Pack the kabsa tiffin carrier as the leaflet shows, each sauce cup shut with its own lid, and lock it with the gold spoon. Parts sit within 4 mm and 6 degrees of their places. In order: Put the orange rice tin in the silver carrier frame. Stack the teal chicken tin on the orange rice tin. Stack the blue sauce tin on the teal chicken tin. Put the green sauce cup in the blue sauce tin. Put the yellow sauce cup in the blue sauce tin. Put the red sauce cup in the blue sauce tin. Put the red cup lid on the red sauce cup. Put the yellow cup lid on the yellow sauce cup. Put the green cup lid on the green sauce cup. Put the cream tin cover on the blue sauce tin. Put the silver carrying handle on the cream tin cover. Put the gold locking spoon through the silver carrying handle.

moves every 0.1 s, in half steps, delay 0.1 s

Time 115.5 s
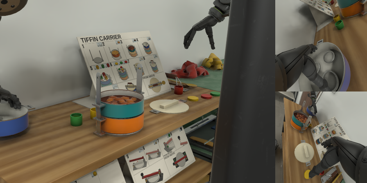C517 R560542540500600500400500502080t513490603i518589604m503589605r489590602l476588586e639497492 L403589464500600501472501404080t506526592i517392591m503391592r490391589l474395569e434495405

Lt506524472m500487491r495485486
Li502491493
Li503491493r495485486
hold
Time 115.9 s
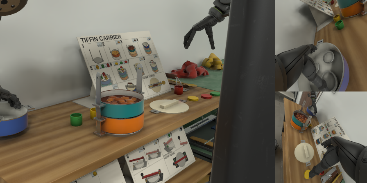C517 R560542540500600500400500502080t513490603i518589604m503589605r489590602l476588586e639497492 L403588464500600501472501404080t502525592i516392591m503390592r490390589l474395569e434495405

Lt510525472m501488491
Li504491493r495486486
hold
L504492501t510525472
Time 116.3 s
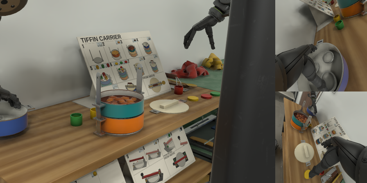C517 R560542540500600500400500502080t513490603i518589604m503589605r489590602l476588586e639497492 L403589464500600501472501404080t501524592i516391590m503389591r490389588l474395569e434495405

L504484501500498500500t511526472i505491492
L506474499e492484483
L506464499500498498500m501489492
L510452501500498498500i506491493r495487487
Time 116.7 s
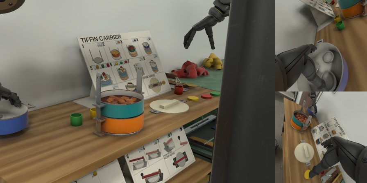C517 R560542540500600500400500502080t513490603i518589604m503589605r489590602l476588586e639497492 L403587464500600500473500404080t500524592i516390590m503389590r490388587l474395569e434493404

L514442504501498496500
L517434506501498496500
L522432505501496496500
L525432508501496496500t510526472i506491492m501490493
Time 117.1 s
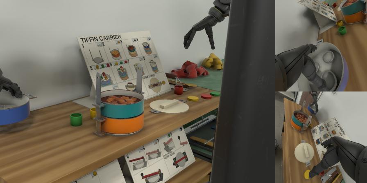C517 R560542540500600500400500502080t513490603i518589604m503589605r489590602l476588586e639497492 L405579464502600500474501403080t502524593i517390590m504389590r490389587l474395569e431486400

L529436508501496494500
L533442511
L537448513501498496500i506490492m500490493r494488488
L544454518r493488488
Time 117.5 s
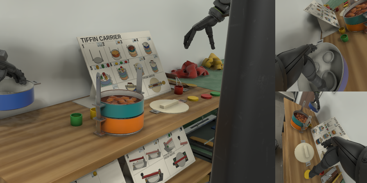C517 R560542540500600500400500502080t513490603i518589604m503589605r489590602l476588586e639497492 L409569466504600500476501403080t501524593i517390590m504389590r490388587l474395569e428476396

L549458523i507490492
L557464526
L561466529i507490491m500490494
L563470529500498500500
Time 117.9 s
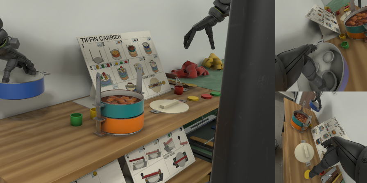C517 R560542540500600500400500502080t513490603i518589604m503589605r489590602l476588586e639497492 L417561470505600500477501403080t502524593i517390591m504389590r490389587l474395569e427470395

L562472531t509526472
L562470531i507490490r493488488
L564468531t509526471m499491493
L564468533r492488489
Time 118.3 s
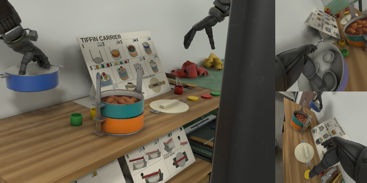C517 R560542540500600500400500502080t513490603i518589604m503589605r489590602l476588586e639497492 L427557475505600500478501402080t502524593i518390590m504389591r490389587l474395569e427468395

L564472533t510526472m499491494
L562474531502498500500m499491494r493488489
L565474529
L565470529i507490491
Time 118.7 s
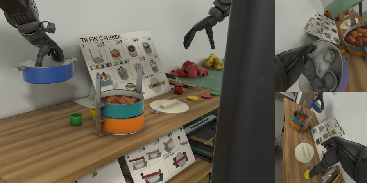C517 R560542540500600500400500502080t513490603i518589604m503589605r489590602l476588586e639497492 L437553481505600500478501402080t501524593i518390589m504389591r489389587l474395569e427468396

L566470532500498500500
L566470532m499492494
L569470530
L569472524t510526472i507489492r493488489
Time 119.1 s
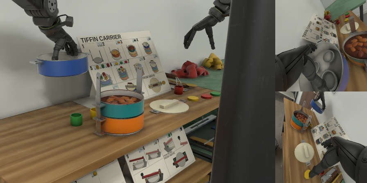C517 R560542540500600500400500502080t513490603i518589604m503589605r489590602l476588586e639497492 L446549485505600500479501402080t502524593i518390589m504389591r489389587l474395569e427471398

L570476518
L571480514502498498500m499492495
L571482512i507489490
L572486506i507489489
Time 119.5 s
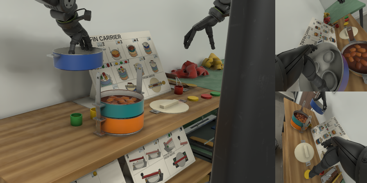C517 R560542540500600500400500502080t513490603i518589604m503589605r489590602l476588586e639497492 L459544490505600500480501402080t502523593i518391591m503389590r489389588l474395569e427475401

L571488500r494488489
L572490494m499493495
L570492490i506488489
L572494488e507528521
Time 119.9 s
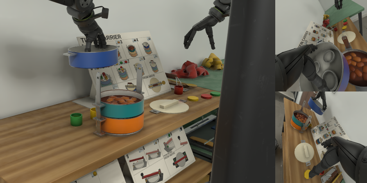C517 R561542540500600500400500502080t513490603i518589604m503589605r489590602l476588586e639497492 L471543491505600501481502402080t502524593i518391590m503389590r489389588l474395569e429480404

L570496488t509526472i506488489m499493496r495488489
L567502485
L559512482i506488488
L552524477t509526471
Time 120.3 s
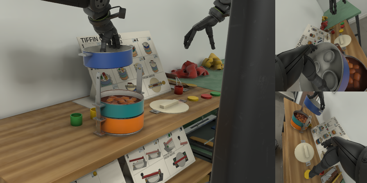C517 R561542540500600500400500502080t513490603i518589604m503589605r489590602l476588586e639497492 L482542489505600501481502402080t502524593i518391590m503389590r489389588l474395569e430485407

L542530474
L532530476r496488489
L523526481
L516518486t509526471
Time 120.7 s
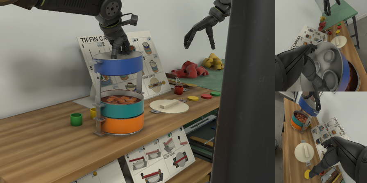C517 R561542540500600500400500502080t513490603i518589604m503589605r489590602l476588586e639497492 L490547485505600501480502402080t502524593i518391590m503389591r489389588l474395569e432491407

L511512491m499494496
Lt509526472i505487489
L503500496t509526472
Li505487488r497488488
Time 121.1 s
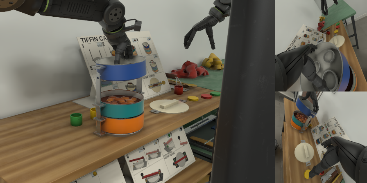C517 R561542540500600500400500502080t513490603i518589604m503589605r489590602l476588586e639497492 L492550484505600501480502402080t502524593i518391590m503389590r489389588l474395569e433493407

Lm500494497
Lt509526471i504487487
hold
Li504486487r497487489
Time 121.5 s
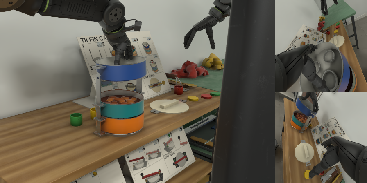C517 R561542540500600500400500502080t513490603i518589604m503589605r489590602l476588586e639497492 L492550484505600501480502402080t502524593i519391590m503389591r489389587l474395569e433493407

hold
Lt509525472i503486487
L500500498500500502500
hold
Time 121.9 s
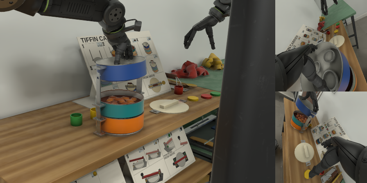C517 R561542540500600500400500502080t513490603i518589604m503589605r489590602l476588586e639497492 L492550484505600501480502402080t502524593i519391590m503389591r489389588l474395569e433493407

L500502498499500504500
L502502498501500506500
L503504496501500506500i502485486r498487488
L501506496501500508500t509526471m500495496
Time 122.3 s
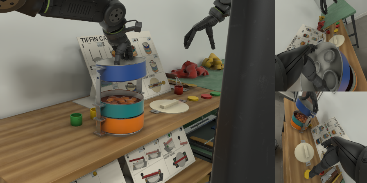C517 R561542540500600500400500502080t513490603i518589604m503589605r489590602l476588586e639497492 L492551484504600501480501402080t502524593i519391590m503389591r489389588l474395569e434494407

L501506496501500506500
L501506496501500508500
L501504496501500506500t509526472
L503504496501500506500i501485484
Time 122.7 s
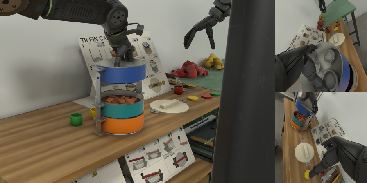C517 R561542540500600500400500502080t513490603i518589604m503589605r489590602l476588586e639497492 L492552483500600501480501402080t502524593i519391591m503389590r489389588l474395569e434495407

hold
Lt509526471m500495497
Li501485485
L500498498i501485485m500495498r499487488
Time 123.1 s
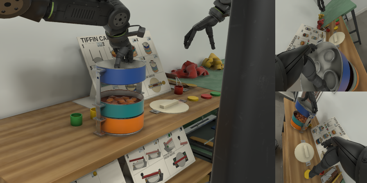C517 R561542540500600500400500502080t513490603i518589604m503589605r489590602l476588586e639497492 L492553483497600502480501402080t503524593i518390589m503389590r489389588l474395569e435496407

hold
hold
Lm500496498
Li502485486r498487487
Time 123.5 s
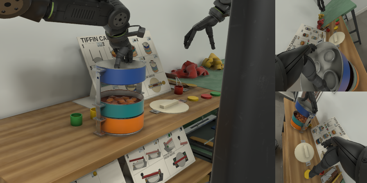C517 R561542540500600500400500502080t513490603i518589604m503589605r489590602l476588586e639497492 L492553483497600502480501402080t503524593i517390589m504389591r490389588l474395569e435496407

Lt509526472
L500500498502500502500i503485486m499496498
hold
L500502498503498505500
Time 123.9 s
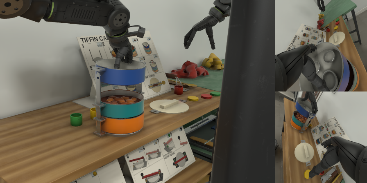C517 R561542540500600500400500502080t513490603i518589604m503589605r489590602l476588586e639497492 L492553483497600502480501402080t502524593i517390590m504389591r490389587l474395569e435496407

L501504496503498505500t509526471r498487489
L501506496i504485485
L501508496502500502500t509526471m499497498
L500508498t509526471r498488488
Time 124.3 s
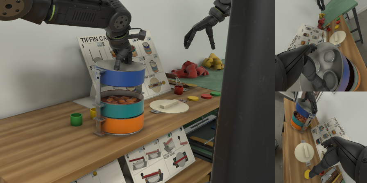C517 R561542540500600500400500502080t513490603i518589604m503589605r489590602l476588586e639497492 L491554483494600503481502402080t502523593i517390591m503388591r490389588l474395569e436497407

L502508498t509526471i505485483
L502508498t509526471i505485483
L503508496i505485481m500498498
L501508496
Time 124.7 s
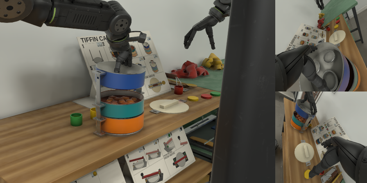C517 R561542540500600500400500502080t513490603i518589604m503589605r489590602l476588586e639497492 L491556483494600504481502402080t503524593i517390592m503389591r490389587l474395569e436498407

L501508496i505487482
L501508496
L501508496t509525472i505487487
L501508496r496487489
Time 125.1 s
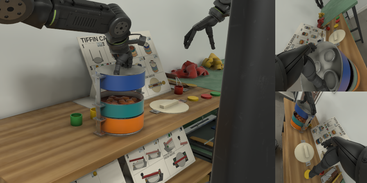C517 R561542540500600500400500502080t513490603i518589604m503589605r489590602l476588586e639497492 L491558483494600504481502402080t502524593i518390587m503389590r490389587l474395569e437499406

L500508498i505487489
L502508498
L502506498i505487489m500497499
L502504498i505487489
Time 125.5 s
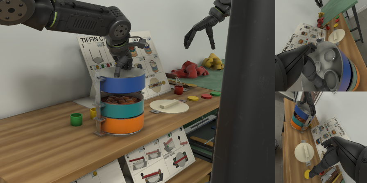C517 R561542540500600500400500502080t513490603i518589604m503589605r489590602l476588586e639497492 L491560483494600504481502402080t503524593i518390588m503389590r491389588l474395569e437499406

Li505487490r495487488
hold
Lt509525472m500498499
Lr495487487
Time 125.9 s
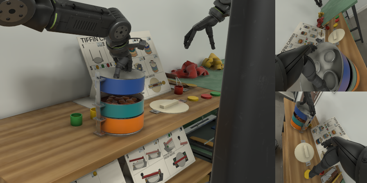C517 R561542540500600500400500502080t513490603i518589604m503589605r489590602l476588586e639497492 L491560483494600503481502402080t502524592i517390590m503389591r490389588l474395569e437500406

L500498498
Lr494487487
Lt509525472
hold
L500502498i506486487
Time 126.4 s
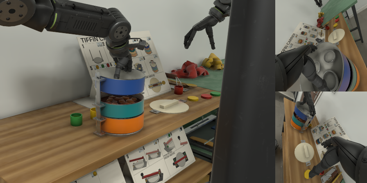C517 R561542540500600500400500502080t513490603i518589604m503589605r489590602l476588586e639497492 L491560483494600504481502402080t503524593i517390590m503389591r490389588l474395569e437500406

L500506498502500502500
L500512498i506486486r493486487
L500514498
L498514498502500502500i506486485
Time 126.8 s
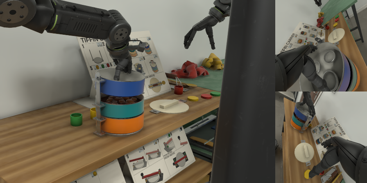C517 R561542540500600500400500502080t513490603i518589604m503589605r489590602l476588586e639497492 L491562483493600504481503402080t503524593i517390591m503389591r490390588l474395569e438500406

L498514498t508525472
L498514498
L500516498500500502500i506486486m501498499r492486487
L500514498502500502500
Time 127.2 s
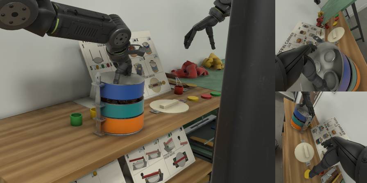C517 R561542540500600500400500502080t513490603i518589604m503589605r489590602l476588586e639497492 L491565483493600505481503402080t503524593i517390590m503389591r490389588l474395569e438502406

L500514498t508525472
L500512498502500502500
L498514498
L498514498
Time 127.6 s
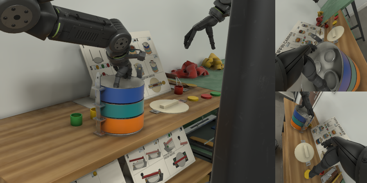C517 R561542540500600500400500502080t513490603i518589604m503589605r489590602l476588586e639497492 L491567483492600505481504402080t504524593i517390589m504389591r490390588l474395569e439503406

L498518498t508525472
L498522498500500502500
L498528498i507486486r493485486
L498532498
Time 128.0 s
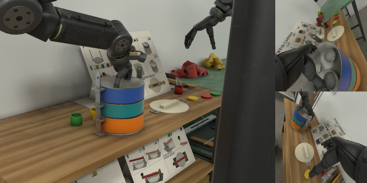C517 R561541539500600500400500502080t513490603i518589604m503589605r489590602l476588586e639497492 L491568483491599506481504402080t502525592i517390589m503390591r489390588l474395569e440504406

L496534497498500500500
L496536497i509486487m500497498
L494536497t510525473r494484485
L494536497i510486488r495484485
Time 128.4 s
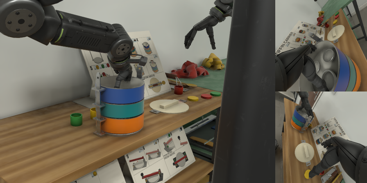C517 R561541539500600500400500502080t513490603i518589604m503589605r489590602l476588586e638497492 L491570484490599508482506402080t501525591i516390588m503389591r488389588l474395569e441505405

L495536495
L494534497i511487488
Lt510526472r496486486
Li512488488m501499500
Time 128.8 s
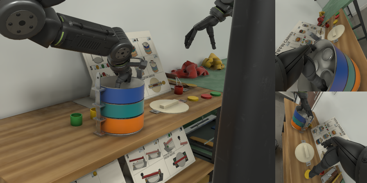C517 R561541539500600500400500502080t513490603i518589604m503589605r489590602l476588586e638497492 L491571483490599510482508402080t501523593i515388588m503388590r488387587l474395569e442506404

Lt510526472i512488489r496486487
Li513489489m501499500
Lt510526471r496487488
Lt511520485i508500500m500502502r498494496l501502502
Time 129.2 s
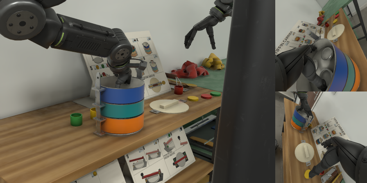C517 R561541539500600500400500502080t513490603i518589604m503589605r489590602l476588586e639497492 L491572483490599509483507402080t501523593i516388590m504388590r489388587l474395569e442506404

L498518498t511507499i503506505m500508507r499506506l502506507
L498516498t511503501i501507505m499511508r499511509l502508509
L501506494t508503500i499507505m500506504r499506504l501504505
L502498488t507503497i498507505m500505503r500506504l501504503
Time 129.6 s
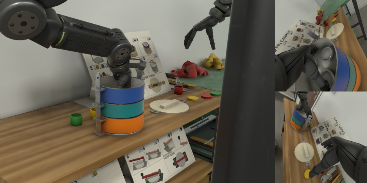C517 R561542540500600500400500502080t513490603i518589604m503589605r489590602l476588586e639497492 L491573484490599506482504402080t505528592i519394594m504396596r489394592l476399575e442506405

L502492486t506502498i499503502m500501500r500504502l500502502
L501488490t504497501i500502500m500502500r500505503l500503503
L501488494i500500499m500501500
L501490496t503499502i500502501m500502502r500504503l500504503
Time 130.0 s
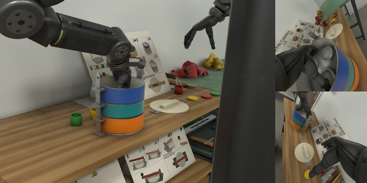C517 R561542540500600500400500502080t513490603i518589604m503589605r489590602l476588586e639497492 L491572483490599506481504402080t510524594i518400597m504400598r489401597l476404580e441506405

Lt502499501m500502501r500498499l500499499
Lt502498501i500503501m500502501
Lt501495503i500505503m500502501
Lt501493504i500505503m500502501
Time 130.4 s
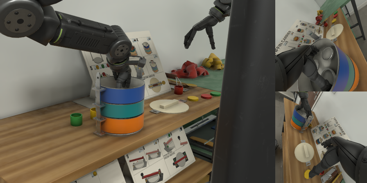C517 R561542540500600500400500502080t513490603i518589604m503589605r489590602l476588586e639497492 L491571483491599506481504402080t512522596i518402598m504402599r489401597l476404580e441505405

Lt500500501i500498500m500498500
Lm500497499
L500496500t500497502i500501502m500503503r500505503l500504504
L500490500500500498500t500495503i500504503
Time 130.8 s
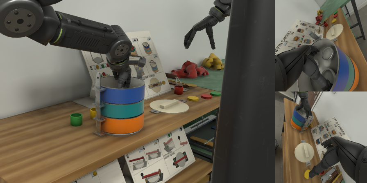C517 R561542540500600500400500502080t513490603i518589604m503589605r489590602l476588586e639497492 L491571483491599505481504402080t513520598i518402599m504401600r489400596l476403579e441505405

L500480500498502498500i500505503r500505503l500504503
L500468500497504494500
L500456500495506491500t500497500i500504501m500502500
L496444501493506489500t500499500i500501500m500501500
